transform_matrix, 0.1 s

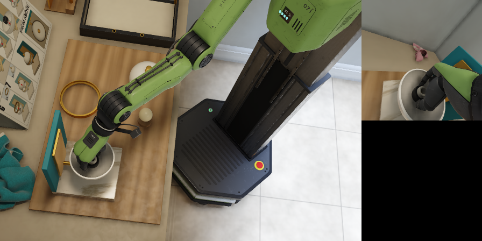R 663 -109 132, 0 0 -100, 99 11 0, 21, tips 9 21 125, 19 70 126, 6 45 69, -10 42 62. Base. Camera 864 253 1357, -37 -23 -90, -76 63 15
matrix: -0.114 0.993 0.001 0.663 0.993 0.114 -0.001 -0.109 -0.001 0.000 -1.000 0.132; gripper: 0.021; thumb: 0.009 0.021 0.125; index: 0.019 0.070 0.126; middle: 0.006 0.045 0.069; ring: -0.010 0.042 0.062
base: 0.000 0.000 0.000

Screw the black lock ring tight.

matrix: -0.114 0.993 -0.001 0.663 0.993 0.114 0.000 -0.110 0.000 -0.001 -1.000 0.133; gripper: 0.006; thumb: 0.017 0.032 0.123; index: 0.015 0.061 0.124
